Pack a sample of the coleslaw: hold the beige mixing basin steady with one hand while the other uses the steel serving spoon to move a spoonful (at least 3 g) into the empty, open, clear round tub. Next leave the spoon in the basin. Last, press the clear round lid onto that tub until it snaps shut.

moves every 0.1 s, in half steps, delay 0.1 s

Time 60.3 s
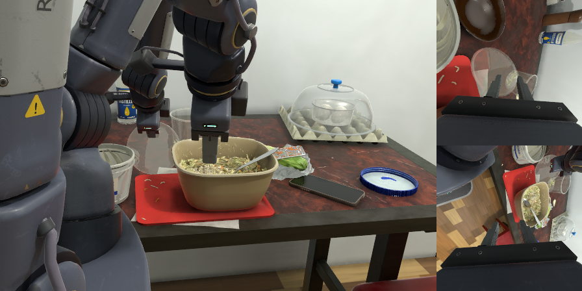C521 R500558398501584554502446584045e478467303 L464585494495570572496428570034e484477417

hold
hold
hold
hold
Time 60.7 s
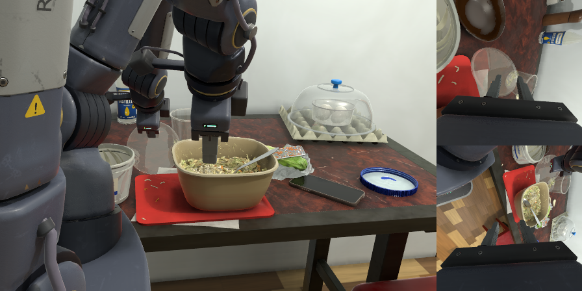C521 R500558398501584554502446584045e478467303 L464585494495570572496428570034e484477417

hold
hold
hold
hold
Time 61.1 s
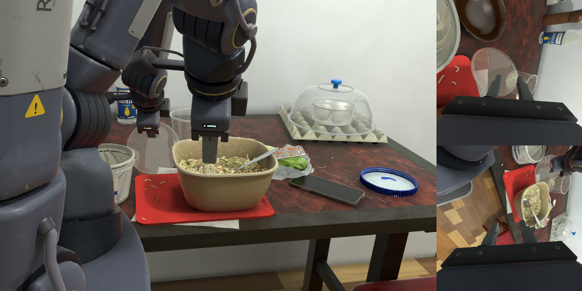C521 R500558398501584554502446584045e478467303 L464585494495570572496428570034e484477417

hold
hold
hold
hold
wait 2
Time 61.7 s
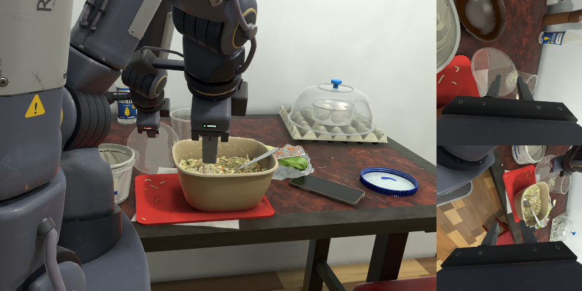C521 R500558398501584554502446584045e478467303 L464585494495570572496428570034e484477417

hold
hold
hold
hold
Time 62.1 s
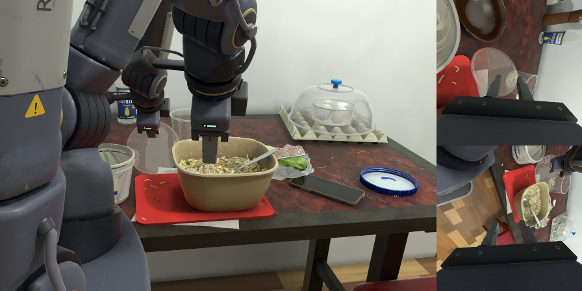C521 R500558398501584554502446584045e478467303 L464585494495570572496428570034e484477417

hold
hold
hold
L500496494500498500500
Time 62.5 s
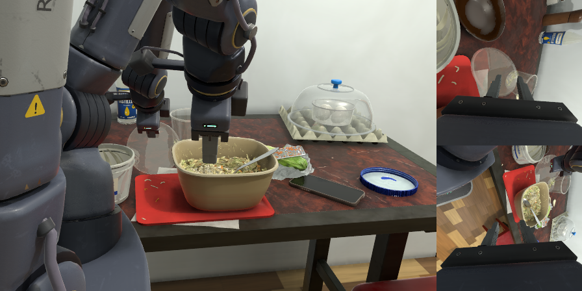C521 R500558398501584554502446584045e478467303 L464585494495570572496428570034e484477417

L502494487
L503492478500498500500
L504490472502496499500
L507492464502494499500
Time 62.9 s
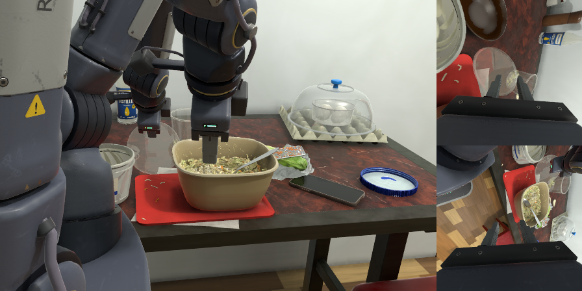C521 R500558398501584554502446584045e478467303 L465585492494570572495428570034e485477413

L507494462502494499500
L506496460502494499500
L507498462500494500500
L506498465
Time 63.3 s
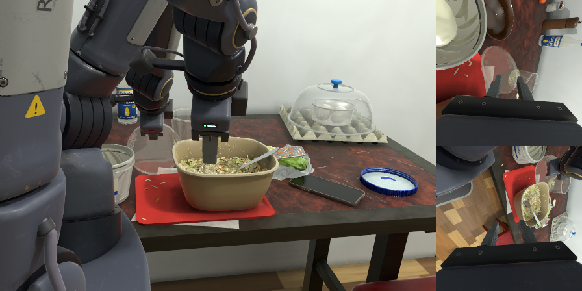C521 R500558398501584554502446584045e478467303 L466583484492568572492427568034e489478402

L505500469500498500500
L502498479
L500496487
L498492494
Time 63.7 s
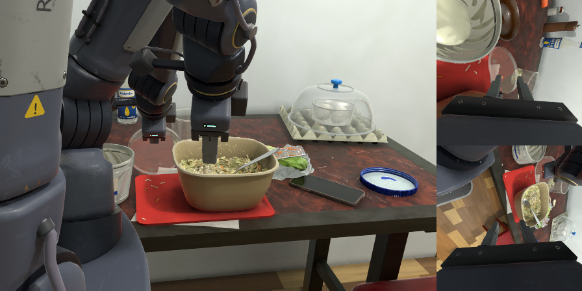C521 R500558398501584554502446584045e478467303 L468583478490568572491427568034e491480393

L499492498496500499500
L499496503489500497500
L499502503478500497500
L497504505469500495500
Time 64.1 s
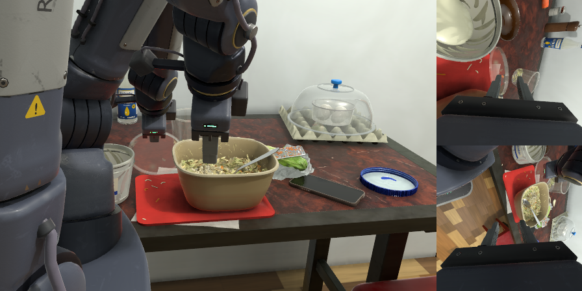C521 R500558398501584554502446584045e478467303 L468582478491571570490430570034e488478392

L499506504465500494500
L497508503463500495500
L499510503463500495500
L499510503463500495500
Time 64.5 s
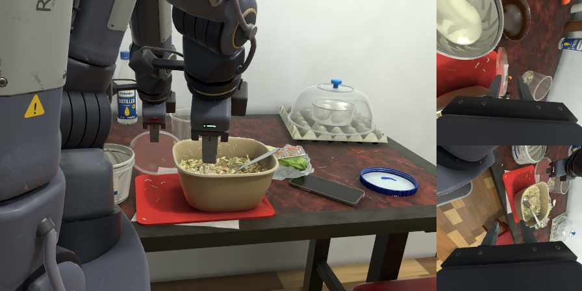C521 R500558398501584554502446584045e478467303 L468584479493586551489449585034e473471402

L497510503463500495500
L498508501469500495500
L498506501478500497500
L499502498489500497500
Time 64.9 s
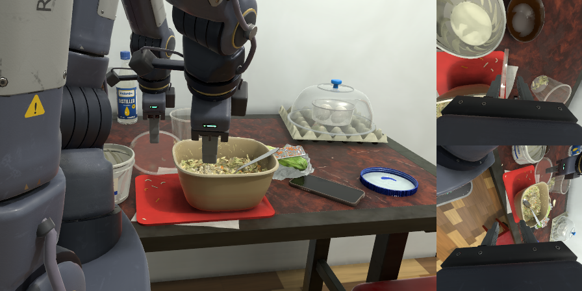C521 R500558398501584554502446584045e478467303 L468586479496596527487473595034e461468415

hold
L499498498
L499498498500500500466
hold
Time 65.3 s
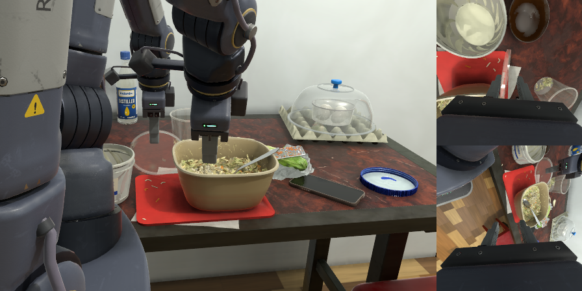C521 R500558398501584554502446584045e478467303 L468586479497598522487478597034e459469418

hold
hold
hold
hold
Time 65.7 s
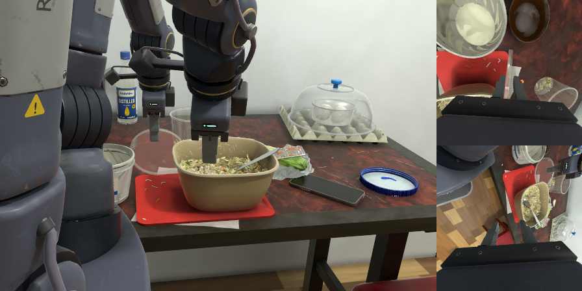C521 R500558398501584554502446584045e478467303 L468586479497598522487478597010e459469418

hold
hold
hold
hold
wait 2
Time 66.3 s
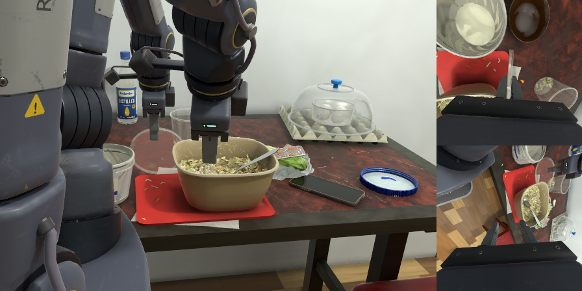C521 R500558398501584554502446584045e478467303 L468586479497598522487478597008e459469418

hold
hold
hold
hold
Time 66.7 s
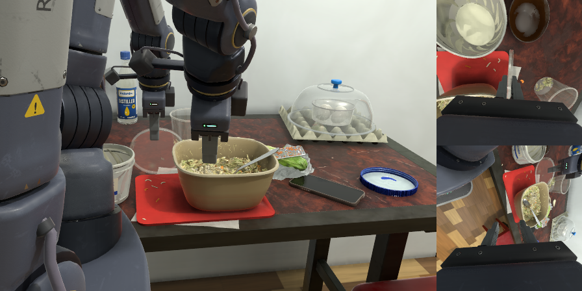C521 R500558398501584554502446584045e478467303 L468586479497598522487478597008e459469418

hold
hold
hold
hold
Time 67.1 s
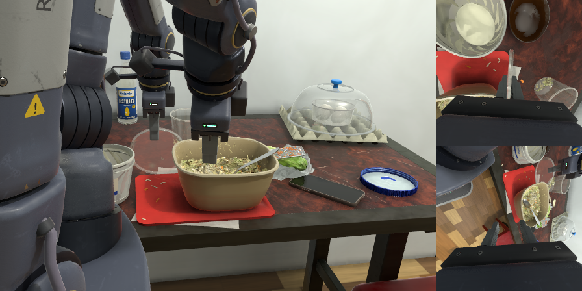C521 R500558398501584554502446584045e478467303 L468586479497598522487478597008e459469418

hold
hold
hold
hold
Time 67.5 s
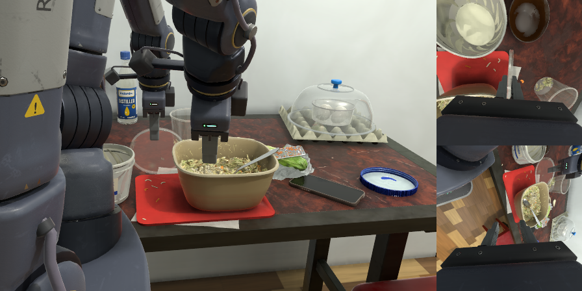C521 R500558398501584554502446584045e478467303 L468586479497598522487478597008e459469418

hold
hold
hold
hold
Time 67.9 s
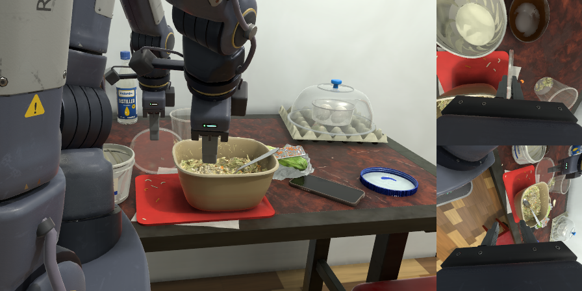C521 R500558398501584554502446584045e478467303 L468586479497598522487478597008e459469418

hold
hold
hold
hold
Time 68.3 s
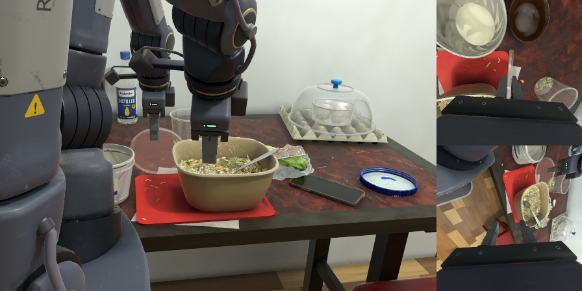C521 R500558398501584554502446584045e478467303 L468586479497598522487478597008e459469418

L498496501
L500494500499498503500
L501484504493492504500
L502472508487484504500
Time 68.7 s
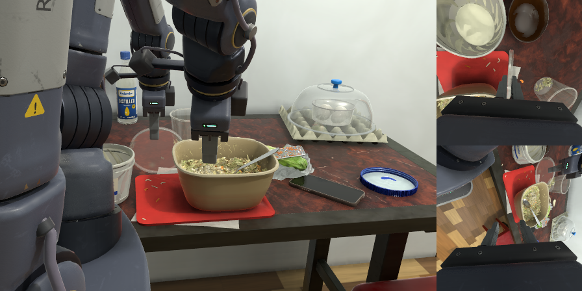C521 R500558398501584554502446584045e478467303 L468586480497598521487479597008e459469418

L505456515480474502500e519506507
L504446520473464502500
L505446522470458497500
L502450525469454489500
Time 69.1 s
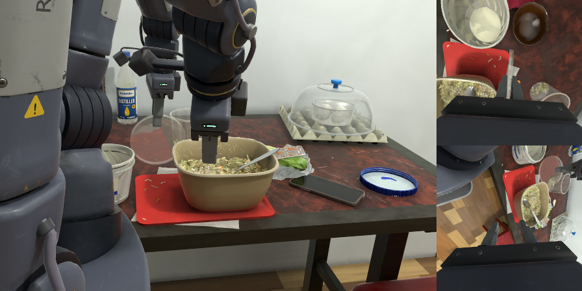C521 R500558398501584554502446584045e478467303 L469578483491599506470491595008e463470419

L498456526470454484500
L498460528471454480500
L498468526474454477500
L496474527474454472500
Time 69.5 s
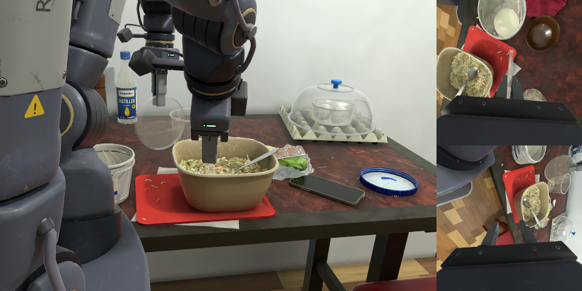C521 R500558398501584554502446584045e478467303 L469569489503598483441516579008e463473430

L494480527474456471500
L493484530475456468500
L493490532478456465500
L496496533482456464500
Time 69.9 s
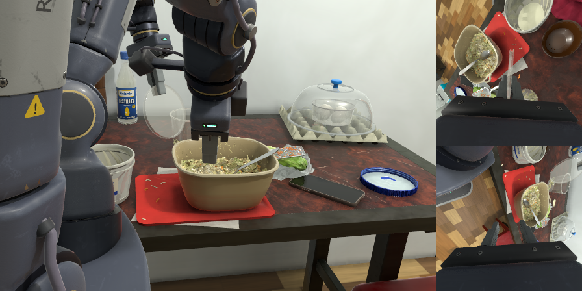C521 R500558398501584554502446584045e478467303 L469564495530590470425542552008e466479442

L496500535484456463500e493540559
L498504534487456460500e490540556
L501508537491456459500
L504512539494456462500
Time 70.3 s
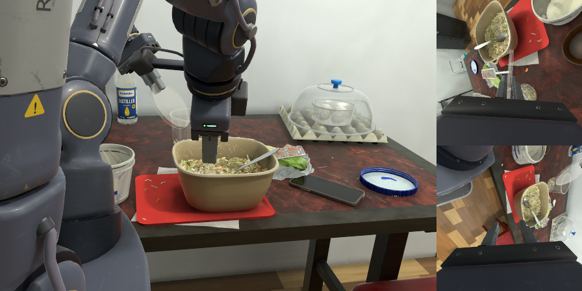C521 R500558398501584554502446584045e478467303 L468564502562574474429567521008e464487454

L506516540496456461500
L509518541501456462500
L513522542503454463500
L515524541506456465500
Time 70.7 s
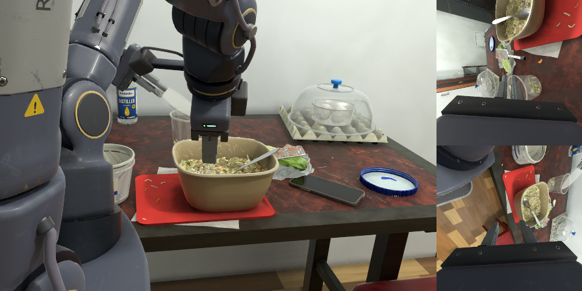C521 R500558398501584554502446584045e478467303 L470568511585552495448585499008e460494462

L516528543509456468500
L516528543509458470500
L516526537509462474500
L514522531509470481500e508528518
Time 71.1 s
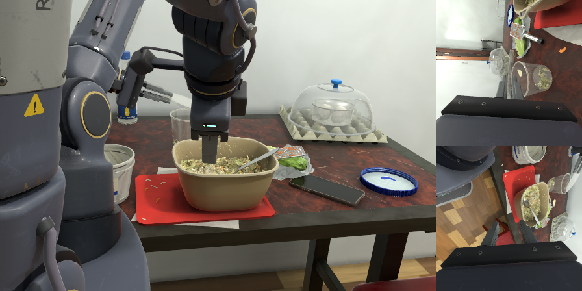C521 R500558398501584554502446584045e478467303 L474574521592530526472595490008e458500468

L509516522507478487500e509524514
L506512513503486491500
hold
hold
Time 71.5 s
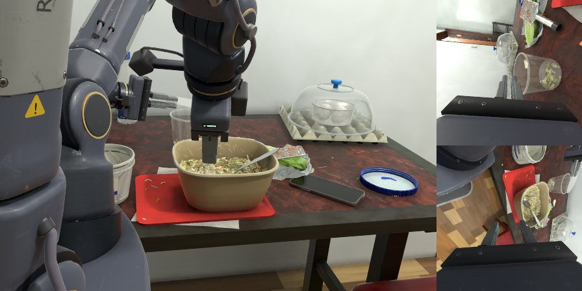C521 R500558398501584554502446584045e478467303 L476578526589518542484598490008e459504471

hold
hold
hold
hold
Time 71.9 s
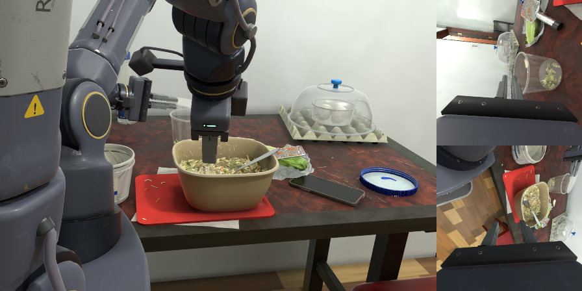C521 R500558398501584554502446584045e478467303 L476578526589518543485598490008e459505471

hold
hold
hold
hold
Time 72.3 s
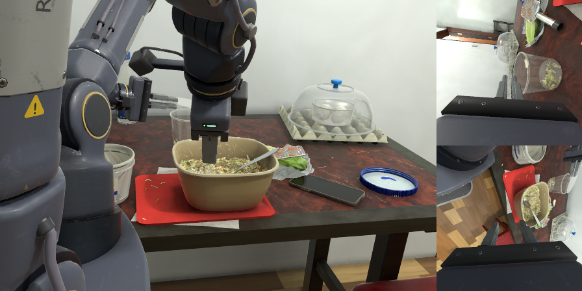C521 R500558398501584554502446584045e478467303 L476578526589518543485598490008e459505471

hold
hold
hold
hold
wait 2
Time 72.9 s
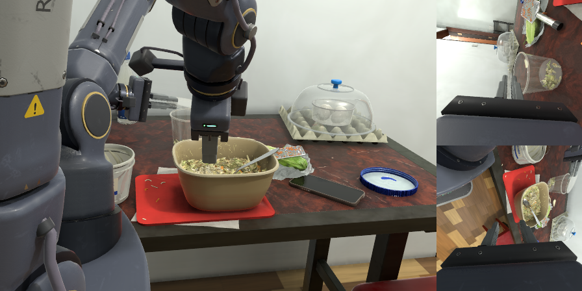C521 R500558398501584554502446584045e478467303 L476578526589518543485598490008e459505471

hold
hold
L508500504501498502500
L515504508
L517510507
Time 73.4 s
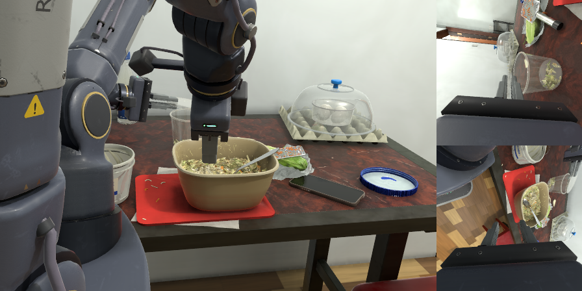C521 R500558398501584554502446584045e478467303 L477578527588518543484598490008e460504471

L512514505
L507512502
L500508500
L494504495
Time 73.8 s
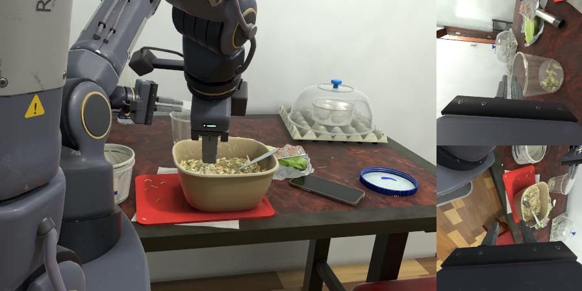C521 R500558398501584554502446584045e478467303 L480581528588519543484598490008e461506472

L494500494
L494498494
L492498496501500502515
L495498497501500502508
